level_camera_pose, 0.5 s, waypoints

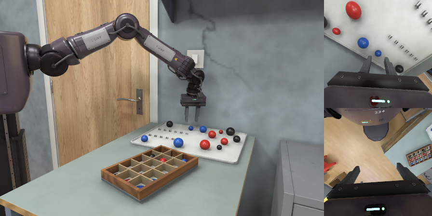R -493 -134 546, 0 100 0, 90 0 44, 110. L 144 274 1041, -2 99 16, -99 -1 -11, 37. Base. Camera 336, 0 21 98, 100 -1 0
R377466386500600500590500544110 L536568510498599516401499489037 B500500500

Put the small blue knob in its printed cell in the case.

R377466387500600500590500544110 L536571510500599516400500500037
